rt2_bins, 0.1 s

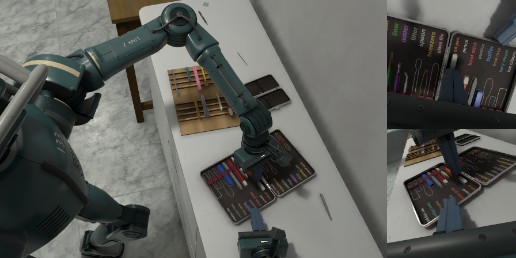R 536 100 818, -19 90 -39, 98 21 1, 0. L 533 208 820, 17 -20 -97, -76 -65 0, 0. Base. Camera 422 -244 1747, -8 52 -85, 99 16 1

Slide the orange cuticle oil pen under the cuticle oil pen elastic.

0 128 128 128 128 128 128 254 134 120 128 130 130 128 255 128 128 128
